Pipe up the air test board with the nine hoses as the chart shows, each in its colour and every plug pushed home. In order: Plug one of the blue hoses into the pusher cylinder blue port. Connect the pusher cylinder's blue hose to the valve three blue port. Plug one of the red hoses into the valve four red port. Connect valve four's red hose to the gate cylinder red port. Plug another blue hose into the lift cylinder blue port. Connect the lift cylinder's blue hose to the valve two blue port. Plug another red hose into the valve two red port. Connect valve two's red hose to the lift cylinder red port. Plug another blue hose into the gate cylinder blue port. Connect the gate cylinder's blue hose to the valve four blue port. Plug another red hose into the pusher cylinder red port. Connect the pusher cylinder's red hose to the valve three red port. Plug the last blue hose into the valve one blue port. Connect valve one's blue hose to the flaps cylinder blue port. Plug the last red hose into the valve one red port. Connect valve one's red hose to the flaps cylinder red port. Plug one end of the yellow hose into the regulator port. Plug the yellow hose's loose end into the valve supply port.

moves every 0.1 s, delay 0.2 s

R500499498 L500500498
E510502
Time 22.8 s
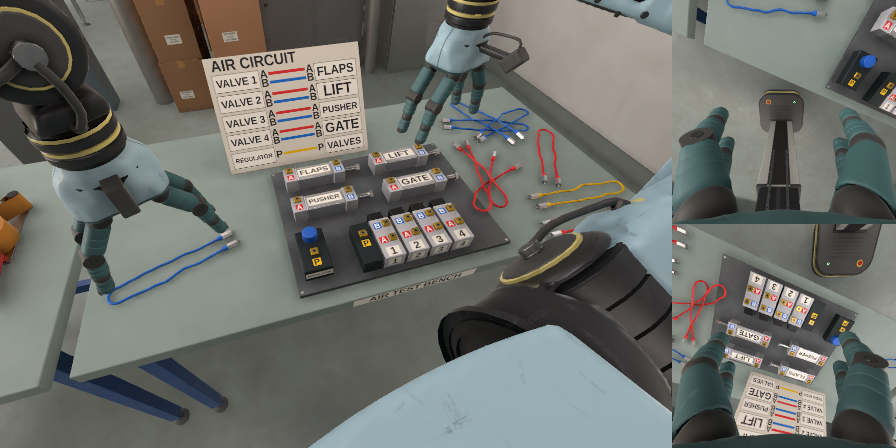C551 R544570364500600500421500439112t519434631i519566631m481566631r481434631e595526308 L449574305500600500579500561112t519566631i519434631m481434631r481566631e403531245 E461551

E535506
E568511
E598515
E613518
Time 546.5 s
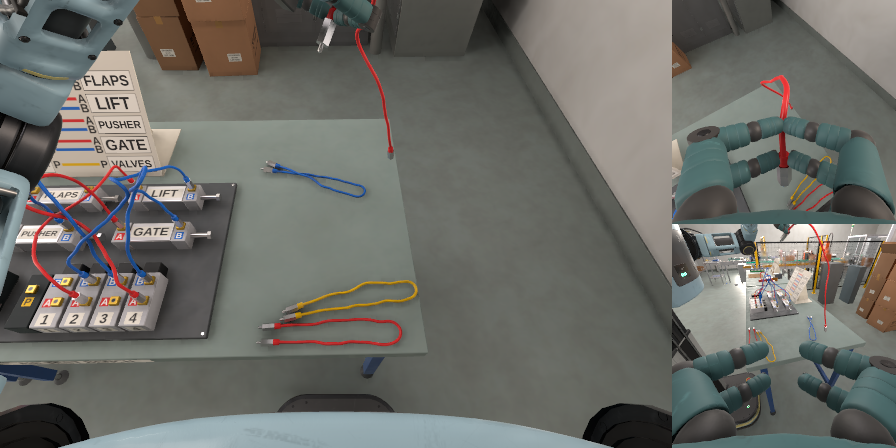C558 R616573311406526524525500597026t519479609i519521609m481521609r481479609e623571235 L503536349537568563584504446000t519506610i519492610m481489607r481510607e423545304 E500557

L475423492515497491500e491472492
L470425490515497491500e488474490
L463429489514497491500
L457432489514496491500
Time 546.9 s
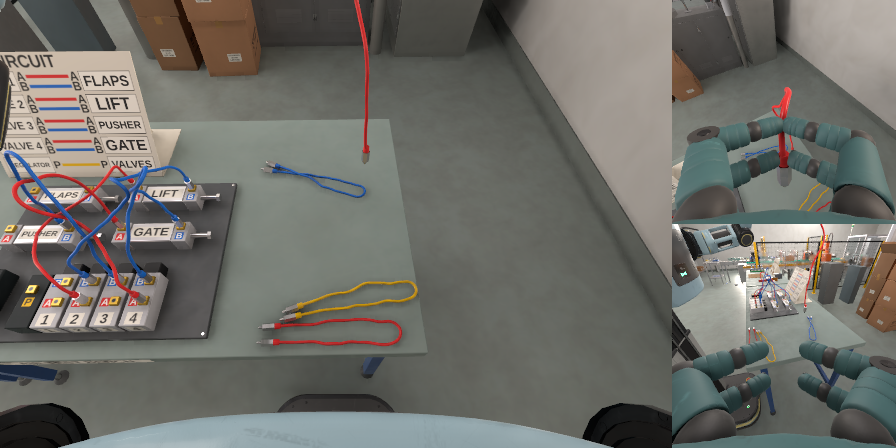C558 R616573311406526524525500597026t519479609i519521609m481521609r481479609e623571235 L498509348543552574586503448000t519506610i519492610m481489607r481510607e421535303 E500557

L451436489513495492500
L448440488513495492500
L449447487511495493500
L454456488510495494500
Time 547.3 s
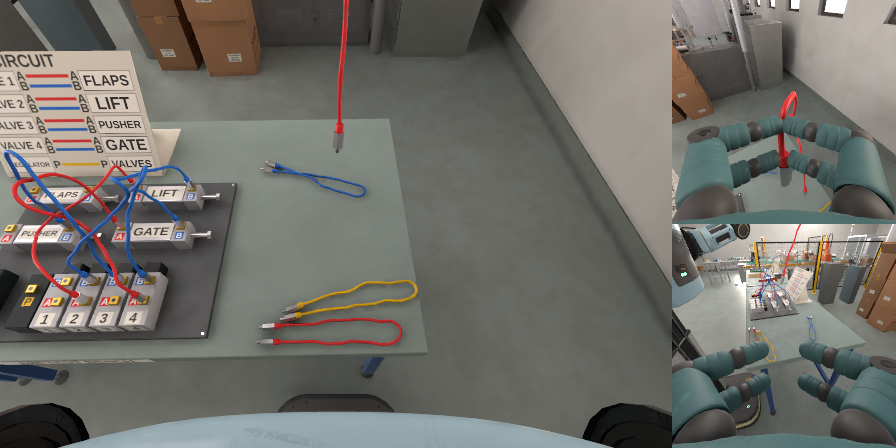C558 R616573311406526524525500597026t519479609i519521609m481521609r481479609e624571235 L484485345544535583588502453000t519506610i519492610m481489607r481510607e416528299 E500557

L469472491
L484486495504498497500
L495496498
hold
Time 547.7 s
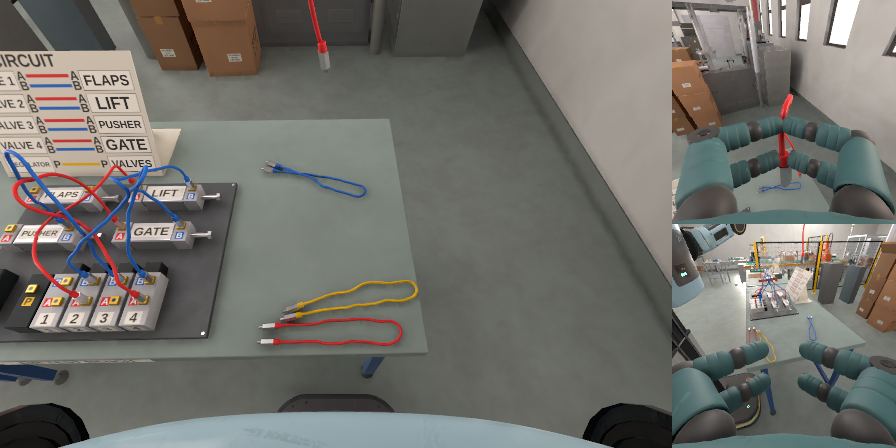C558 R616573311406526524525500597026t519479609i519521609m481521609r481479609e624571235 L469468342542522588590500457000t519506610i519492610m481489607r481510607e411524295 E500557

hold
hold
hold
hold
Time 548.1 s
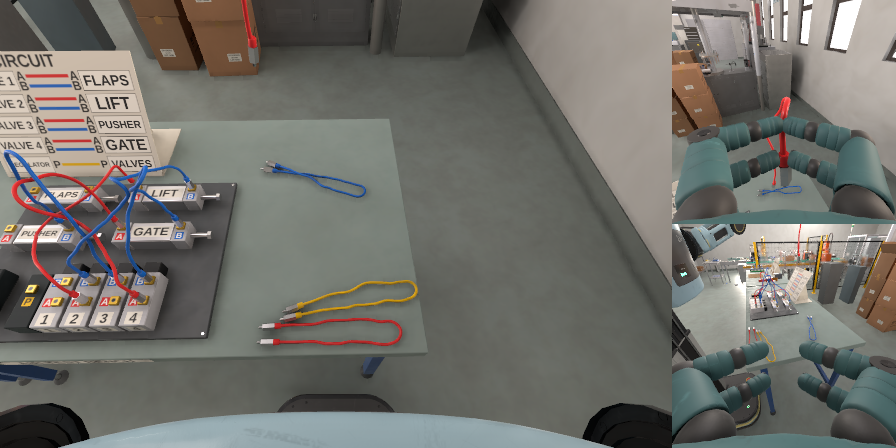C558 R616573311406526524525500597026t519479609i519521609m481521609r481479609e624571235 L468467342541521589591500458000t519506610i519492610m481489607r481510607e410524294 E500557

L498500497
hold
hold
hold
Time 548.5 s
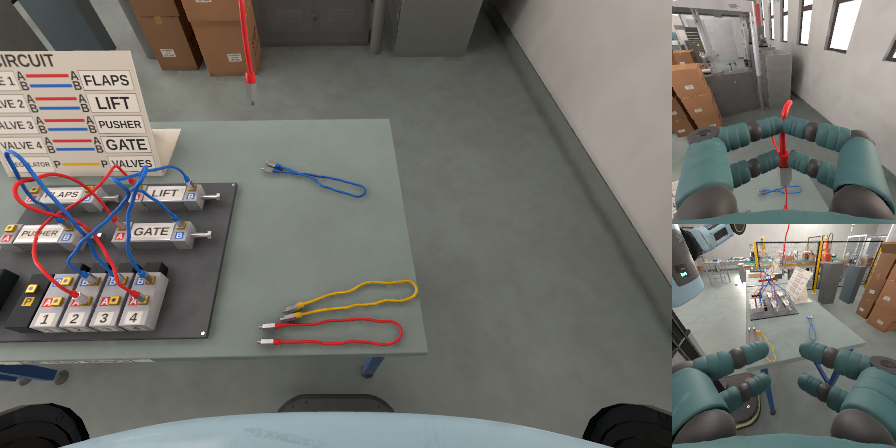C558 R616573311406526524525500597026t519479609i519521609m481521609r481479609e624571235 L468467341541521589591500458000t519506610i519492610m481489607r481510607e410524295 E500557

hold
hold
hold
hold
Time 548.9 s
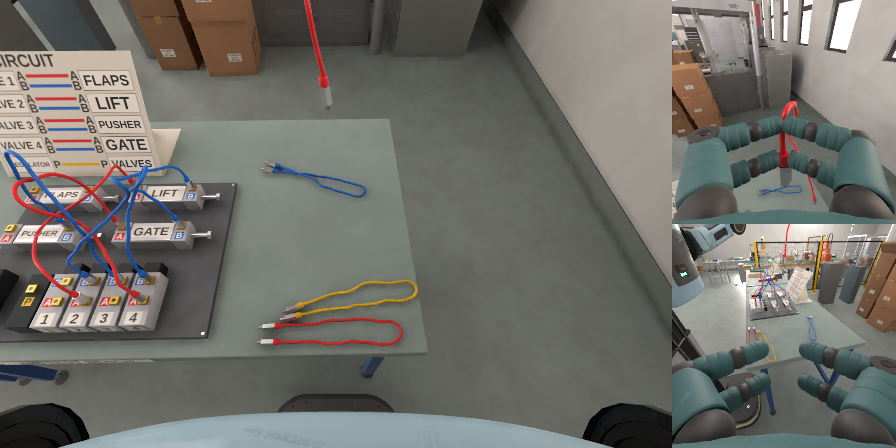C558 R616573311406526524525500597026t519479609i519521609m481521609r481479609e624571235 L468468341541521589591500458000t519506610i519492610m481489607r481510607e410524294 E500557

hold
hold
hold
hold
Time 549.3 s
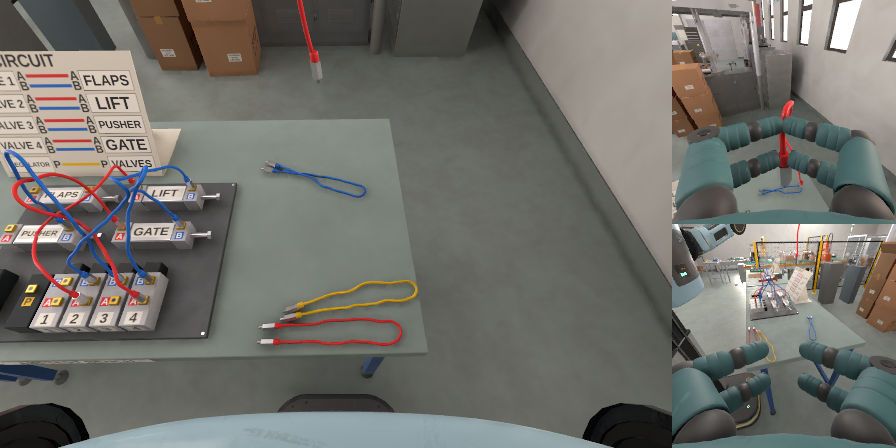C558 R616573311406526524525500597026t519479609i519521609m481521609r481479609e624571235 L468468341541521589591500458000t519506610i519492610m481489607r481510607e410524294 E500557

hold
hold
hold
hold
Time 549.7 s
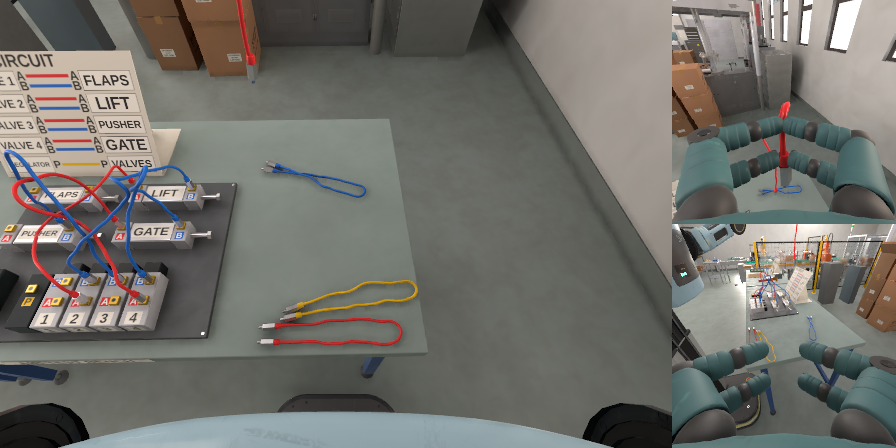C558 R616573311406526524525500597026t519479609i519521609m481521609r481479609e624571235 L468468341541521589591500458000t519506610i519492610m481489607r481510607e410524294 E500557

hold
hold
hold
hold
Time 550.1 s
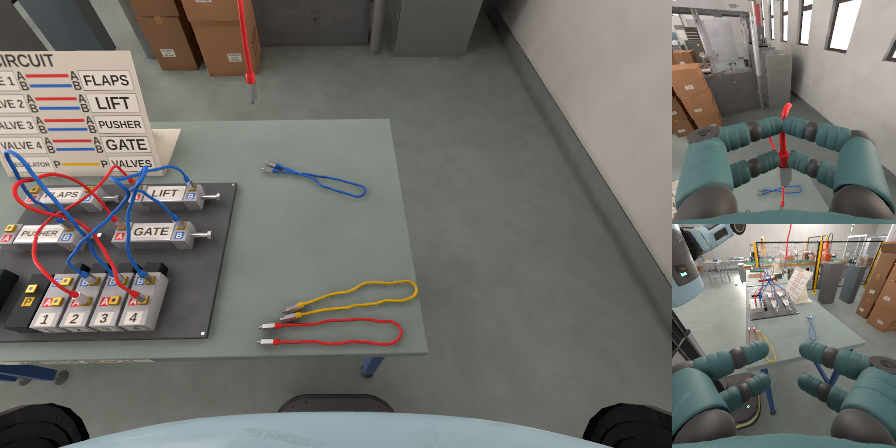C558 R616573311406526524525500597026t519479609i519521609m481521609r481479609e624571235 L468468341541521589591500458000t519506610i519492610m481489607r481510607e410524294 E500557

hold
hold
hold
hold
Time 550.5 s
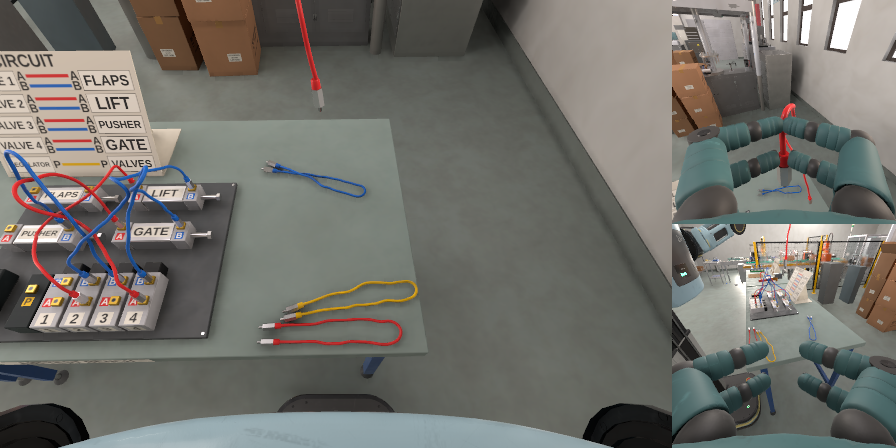C558 R616573311406526524525500597026t519479609i519521609m481521609r481479609e624571235 L468468341541521589591500458000t519506610i519492610m481489607r481510607e410524294 E500557

hold
B501504500
B502511500
B504520500
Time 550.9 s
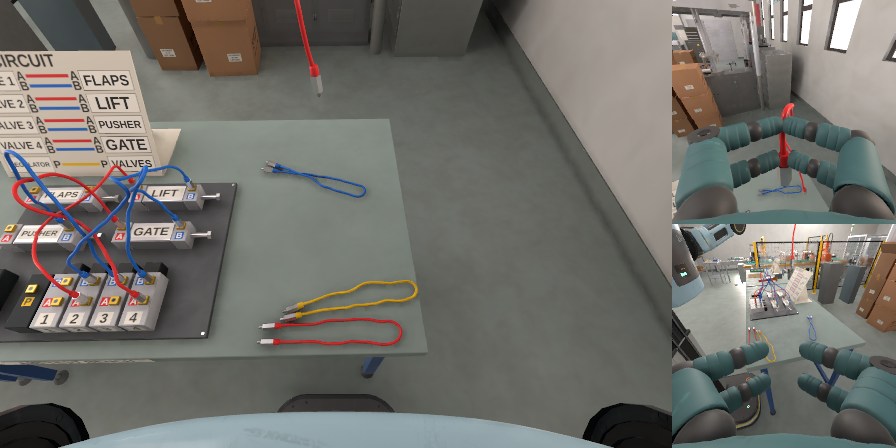C558 R616573311406526524525500597026t519479609i519521609m481521609r481479609e624571235 L468468341541521589591500458000t519506610i519492610m481489607r481510607e410524294 E500557

B506529500
B508537500
B509544500
B510551500
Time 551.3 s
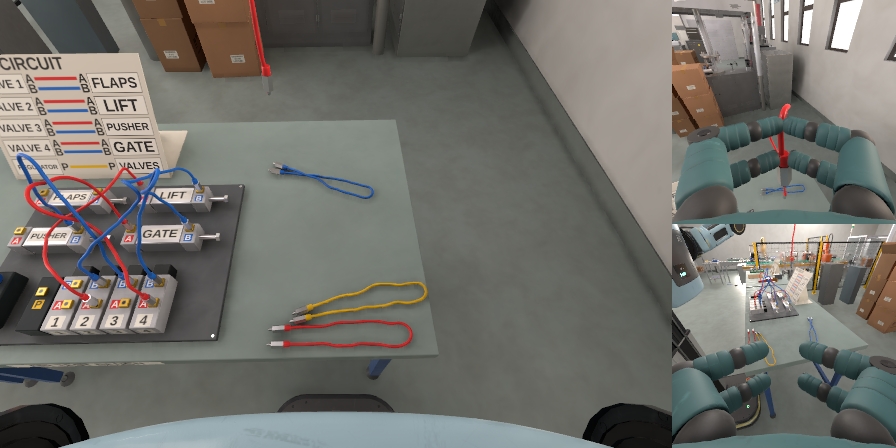C558 R615573311406525525525500597026t519479609i519521609m481521609r481479609e622571236 L467467341541521589591500458000t519506610i519492610m481489607r481510607e408524295 E500557

B512556500
B513561500
B513564499
B513567499
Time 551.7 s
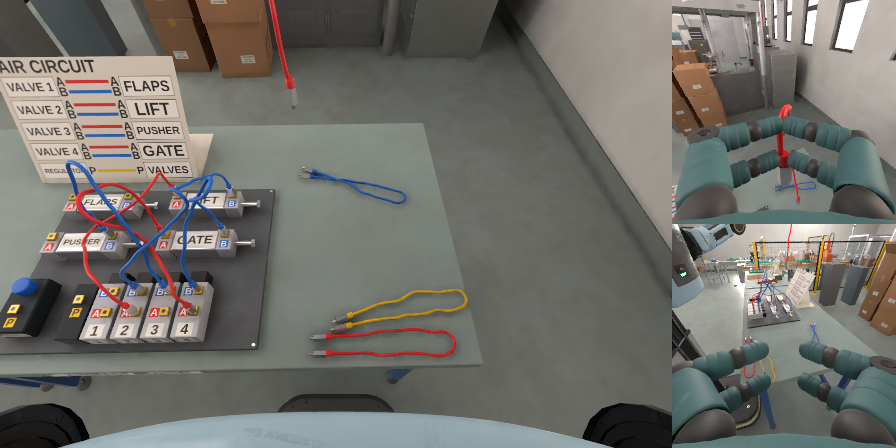C558 R615573311406526524525500597026t519479609i519521609m481521609r481479609e623571235 L468468341541521589591500458000t519506610i519492610m481489607r481510607e409524295 E500557

B514568500
B514569500
B514568500
B514566500
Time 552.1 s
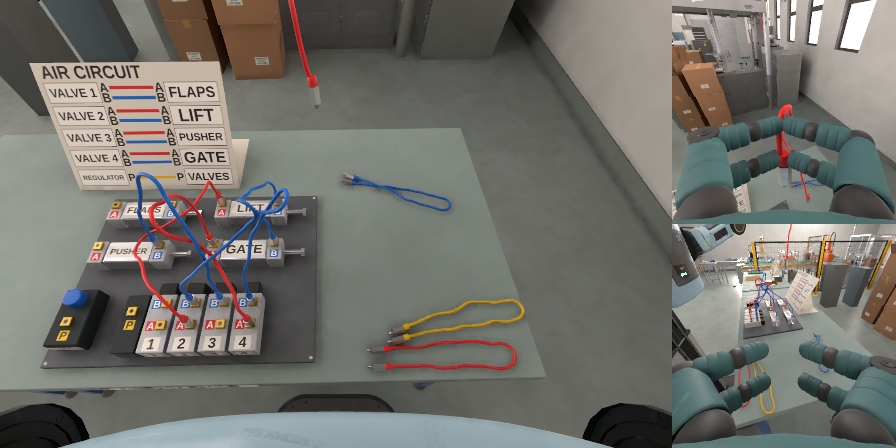C558 R616573311406526524525500597026t519479609i519521609m481521609r481479609e624571235 L468468341541521589591500458000t519506610i519492610m481489607r481510607e410524294 E500557

B513562500
B512558500
B511553500
B509547500
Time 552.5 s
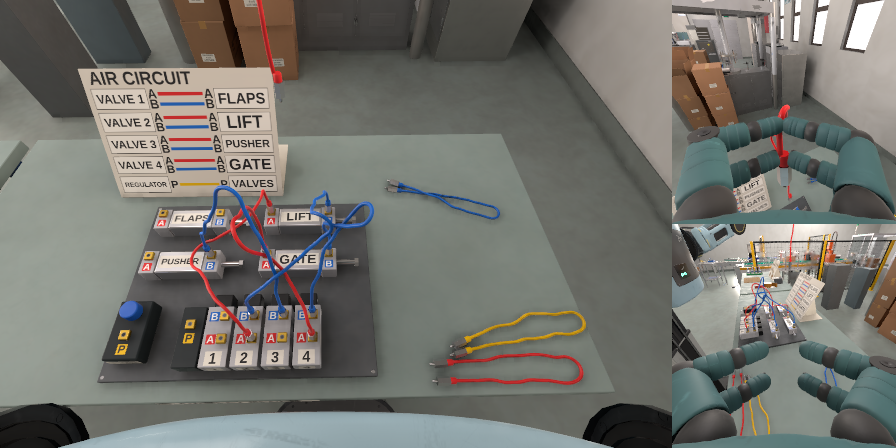C558 R616573311407526524525500597026t519479609i519521609m481521609r481479609e624571235 L468468341541521589591500458000t519506610i519492610m481489607r481510607e411524294 E500557

B508539500
B507532500
B505524500
B503515499
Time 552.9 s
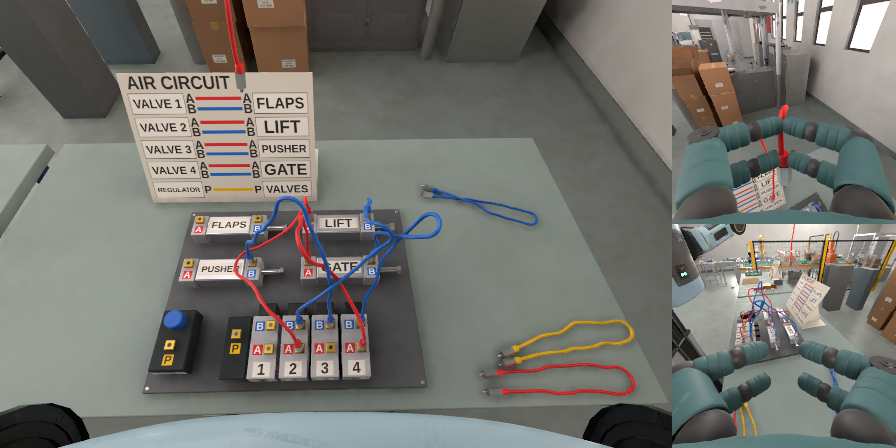C558 R616573311407526524525500597026t519479609i519521609m481521609r481479609e625571235 L468468341541520589591499458000t519506610i519492610m481489607r481510607e411524294 E500557

B501506500
hold
hold
hold
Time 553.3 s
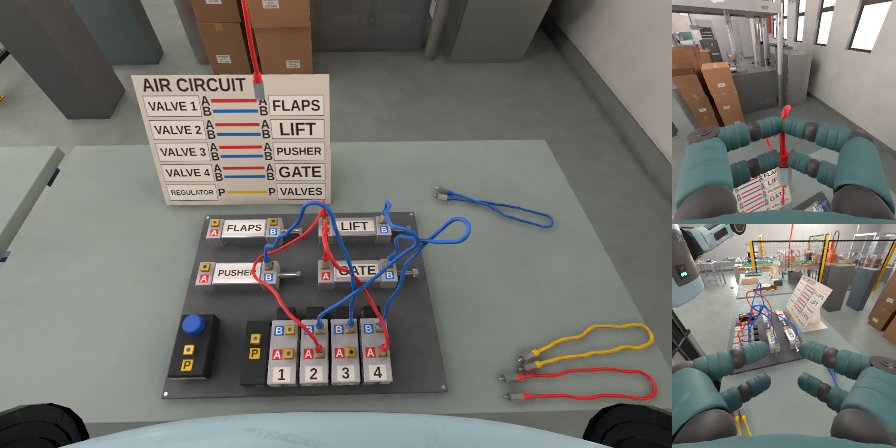C558 R616573311407526524525500597026t519479609i519521609m481521609r481479609e625571235 L468468341541521589591499458000t519506610i519492610m481489607r481510607e411524294 E500557

hold
hold
hold
hold
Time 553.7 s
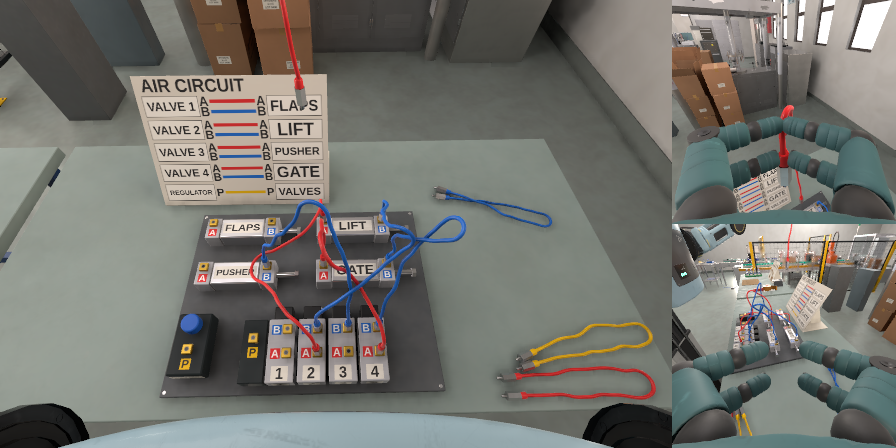C558 R616573311406525524525500597026t519479609i519521609m481521609r481479609e623571235 L468468341541521589591500458000t519506610i519492610m481489607r481510607e410524295 E500557

hold
hold
hold
hold
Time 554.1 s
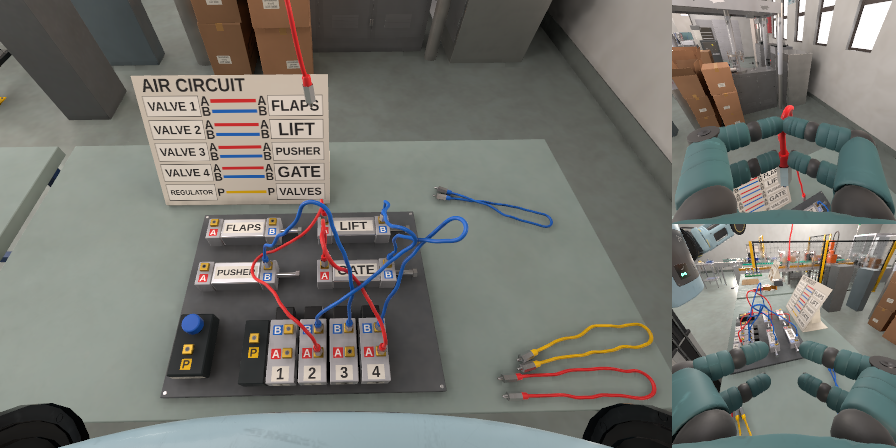C558 R616573311406526524525500597026t519479609i519521609m481521609r481479609e624571235 L468468341541521589591500458000t519506610i519492610m481489607r481510607e410524294 E500557

hold
hold
hold
hold
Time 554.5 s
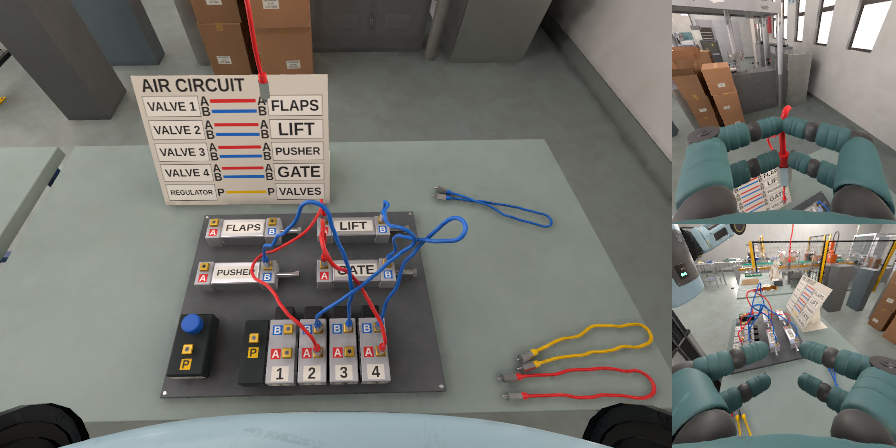C558 R616573311406526524525500597026t519479609i519521609m481521609r481479609e624571235 L468468341541521589591500458000t519506610i519492610m481489607r481510607e410524294 E500557

hold
hold
hold
hold
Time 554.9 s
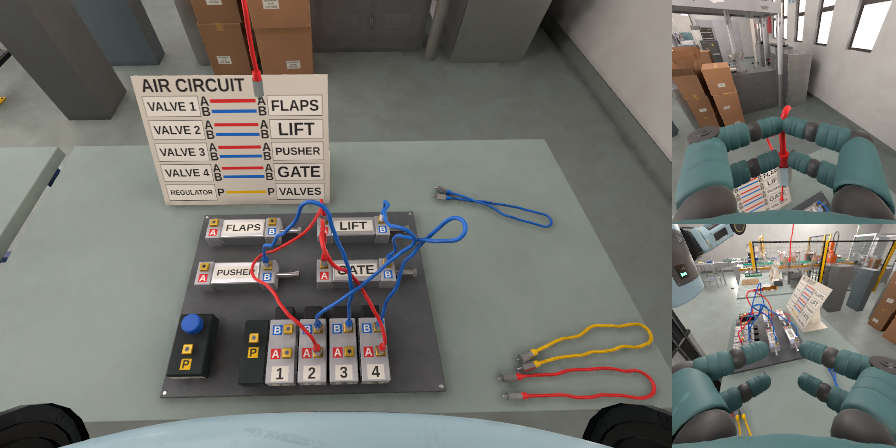C558 R616573311406526524525500597026t519479609i519521609m481521609r481479609e624571235 L468468341541521589591500458000t519506610i519492610m481489607r481510607e410524294 E500557

hold
hold
hold
hold
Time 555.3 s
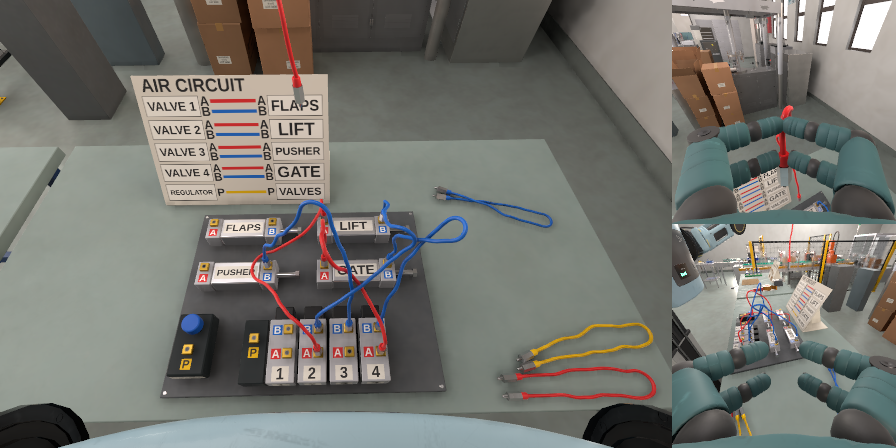C558 R616573311406526524525500597026t519479609i519521609m481521609r481479609e624571235 L468468341541521589591500458000t519506610i519492610m481489607r481510607e410524294 E500557

hold
hold
hold
hold
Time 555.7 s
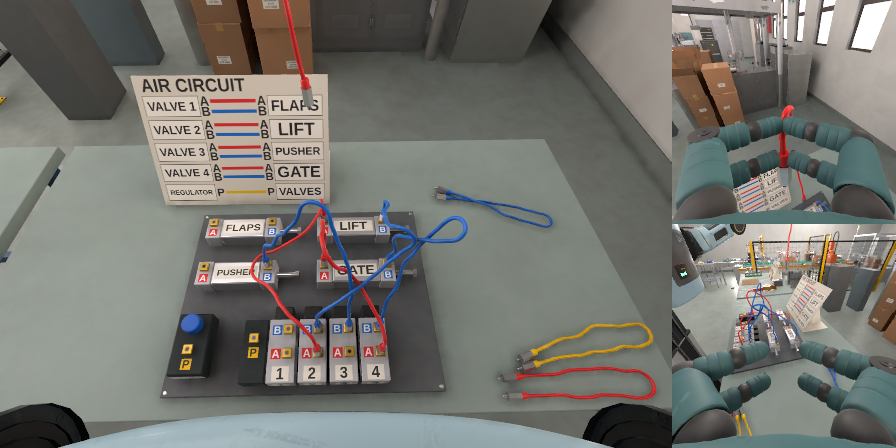C558 R616573311406526524525500597026t519479609i519521609m481521609r481479609e624571235 L468468341541521589591500458000t519506610i519492610m481489607r481510607e410524294 E500557

hold
hold
hold
hold
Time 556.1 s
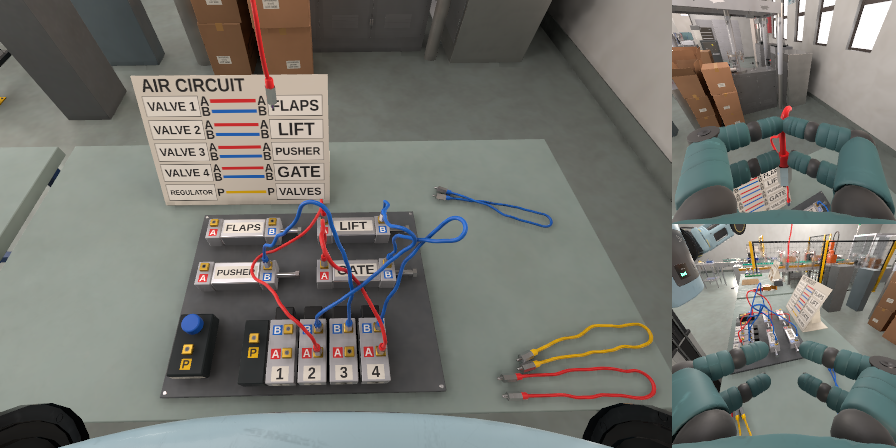C558 R616573311406526524525500597026t519479609i519521609m481521609r481479609e624571235 L468468341541521589591500458000t519506610i519492610m481489607r481510607e410524294 E500557

hold
hold
hold
hold
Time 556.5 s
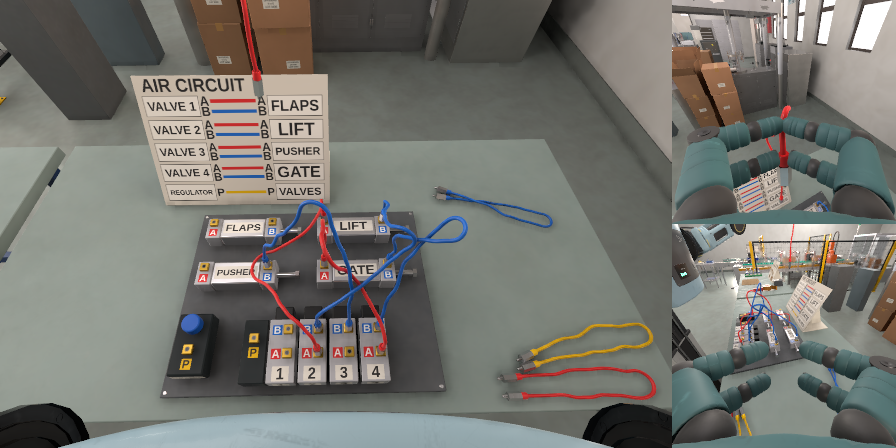C558 R616573311406526524525500597026t519479609i519521609m481521609r481479609e624571235 L468468341541521589591500458000t519506610i519492610m481489607r481510607e410524294 E500557

hold
hold
hold
hold
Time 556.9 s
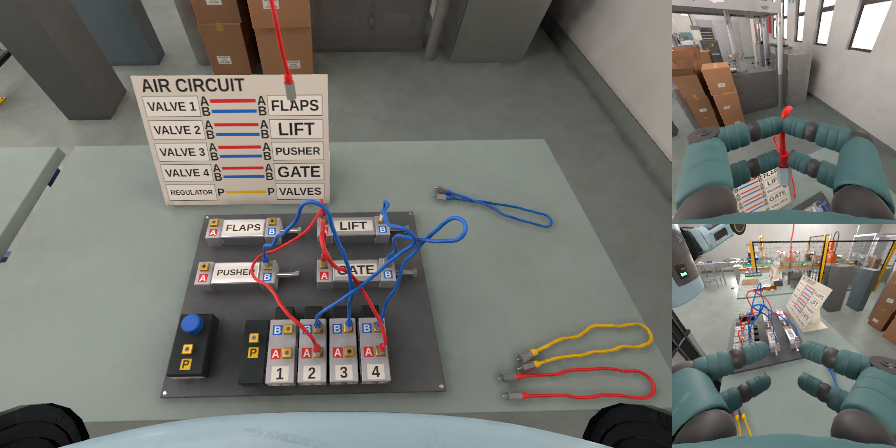C558 R616573311406526524525500597026t519479609i519521609m481521609r481479609e624571235 L468468341541521589591500458000t519505610i519492610m481489607r481510607e410524294 E500557

hold
hold
hold
hold
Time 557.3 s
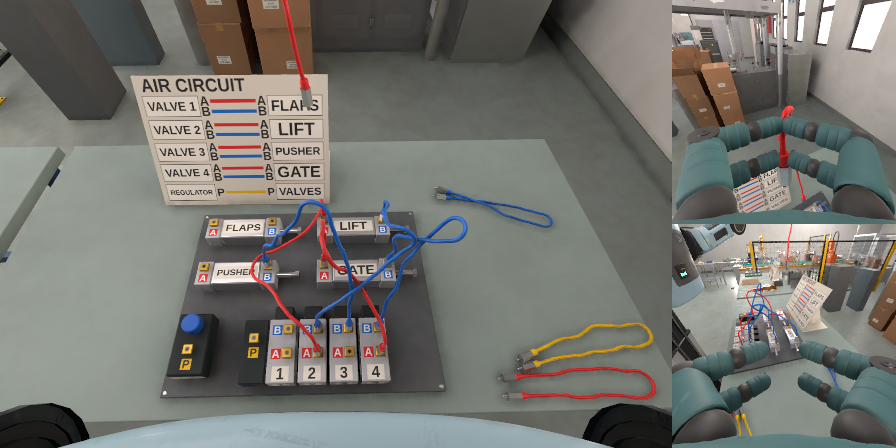C558 R616573311406526524525500597026t519479609i519521609m481521609r481479609e624571235 L468468341541521589591500458000t519505610i519492610m481489607r481510607e410524294 E500557

hold
hold
hold
hold
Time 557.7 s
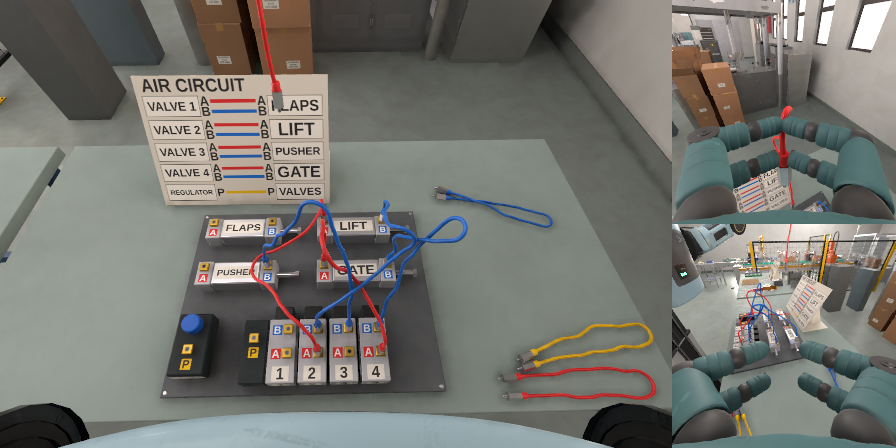C558 R616573311406526524525500597026t519479609i519521609m481521609r481479609e624571235 L468468341541521589591500458000t519505610i519492610m481489607r481510607e410524294 E500557

hold
hold
hold
hold
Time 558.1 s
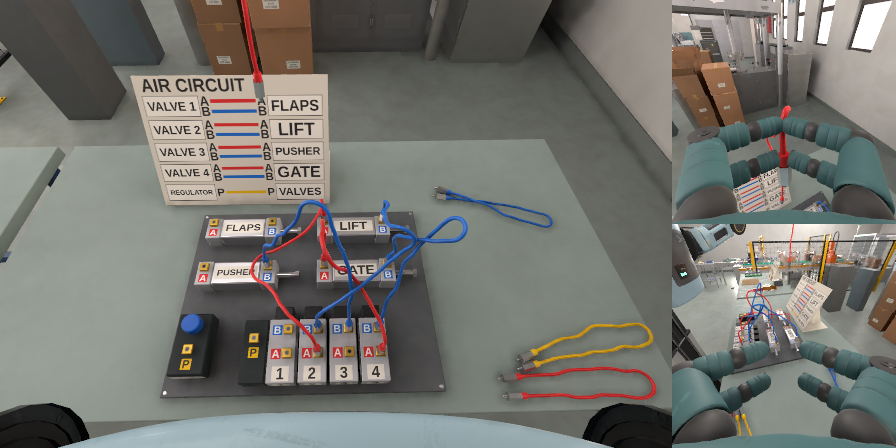C558 R616573311406526524525500597026t519479609i519521609m481521609r481479609e624571235 L468468341541521589591500458000t519505610i519492610m481489607r481510607e410524294 E500557

hold
hold
hold
hold
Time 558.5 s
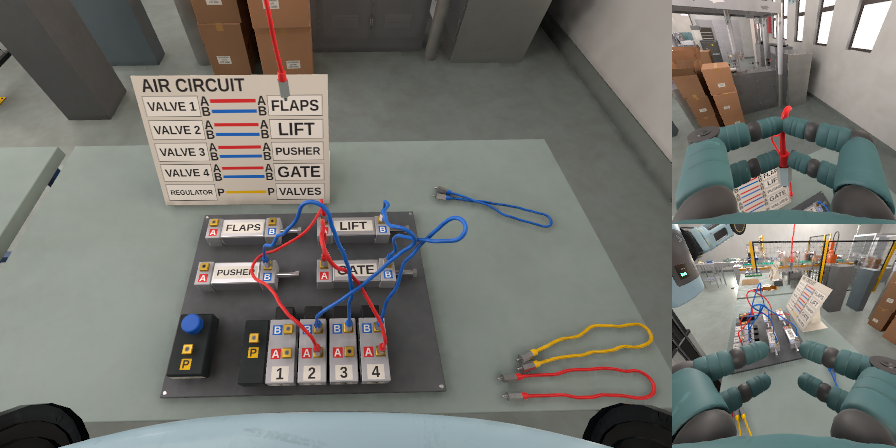C558 R616573311406526524525500597026t519479609i519521609m481521609r481479609e624571235 L468468341541521589591500458000t519505610i519492610m481489607r481510607e410524294 E500557

hold
hold
hold
hold
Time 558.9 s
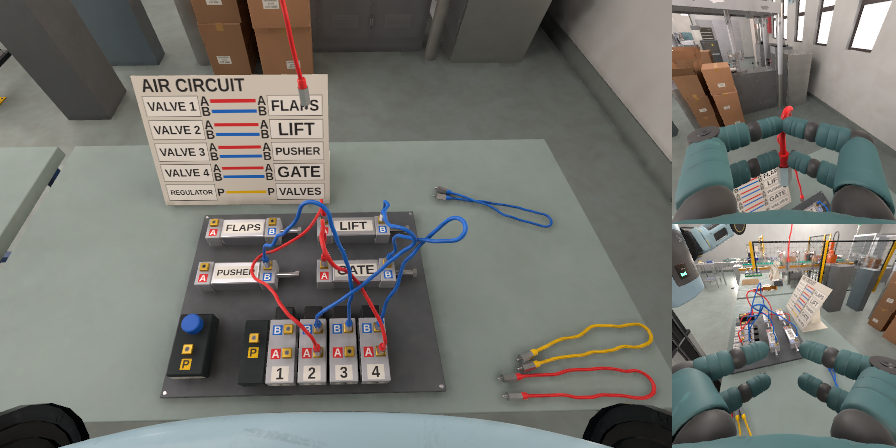C558 R616573311406526524525500597026t519479609i519521609m481521609r481479609e624571235 L468468341541521589591500458000t519505610i519492610m481489607r481510607e410524294 E500557

hold
hold
hold
hold
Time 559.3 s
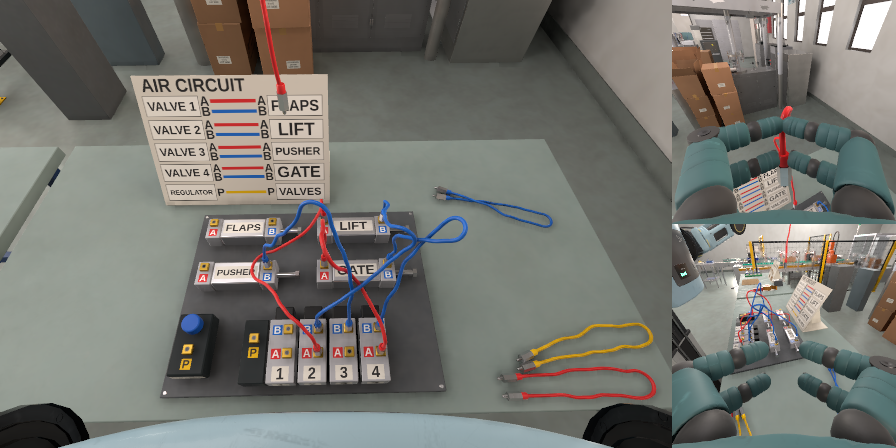C558 R616573311406526524525500597026t519479609i519521609m481521609r481479609e624571235 L468468341541521589591500458000t519505610i519492610m481489607r481510607e410524294 E500557

hold
hold
hold
hold
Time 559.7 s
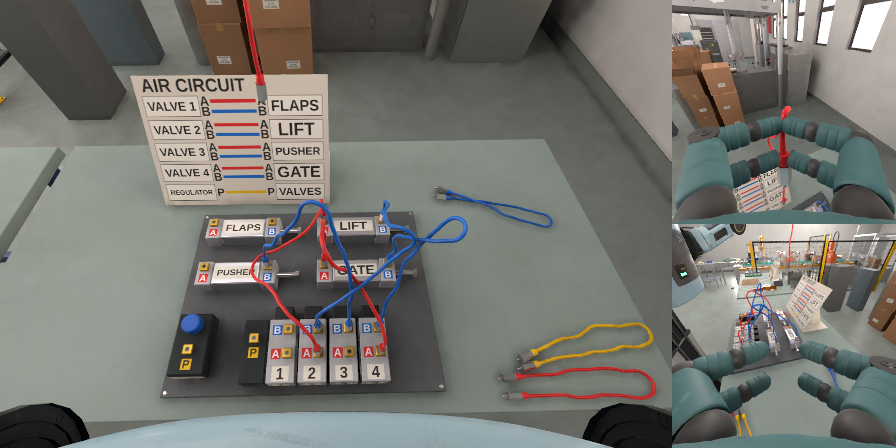C558 R616573311406526524525500597026t519479609i519521609m481521609r481479609e624571235 L468468341541521589591500458000t519505610i519492610m481489607r481510607e410524294 E500557

hold
hold
hold
hold
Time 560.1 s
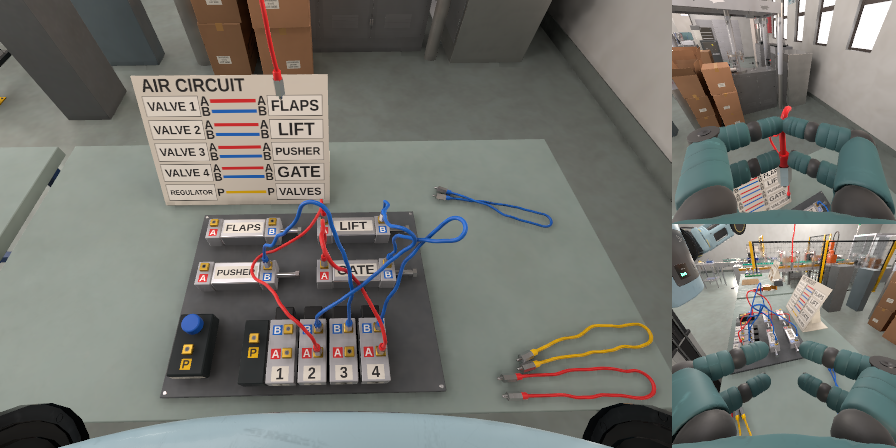C558 R616573311406526524525500597026t519479609i519521609m481521609r481479609e624571235 L468468341541521589591500458000t519505610i519492610m481489607r481510607e410524294 E500557

hold
hold
hold
hold
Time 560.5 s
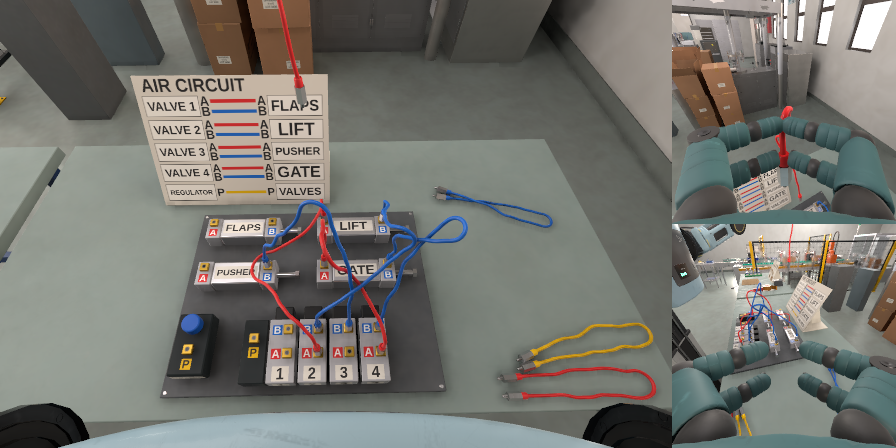C558 R616573311406526524525500597026t519479609i519521609m481521609r481479609e624571235 L468468341541521589591500458000t519505610i519492610m481489607r481510607e410524294 E500557

hold
hold
hold
hold
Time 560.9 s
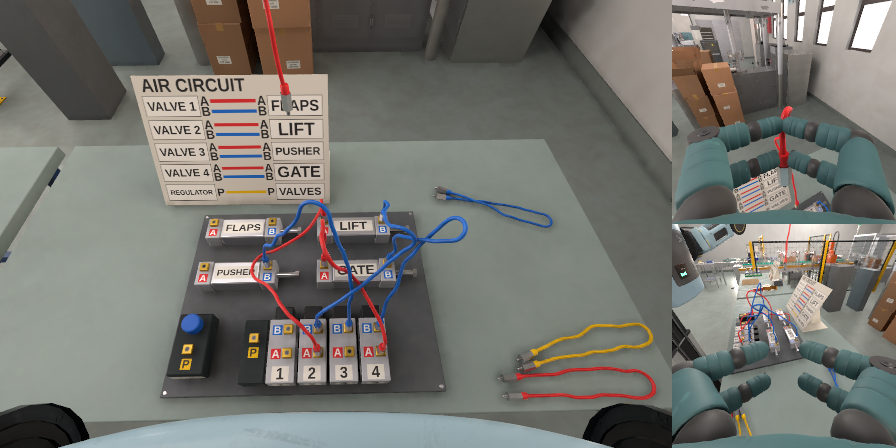C558 R616573311406526524525500597026t519479609i519521609m481521609r481479609e624571235 L468468341541521589591500458000t519505610i519492610m481489607r481510607e410524294 E500557

hold
Le505503504
Le513505509
L493500498e512509510
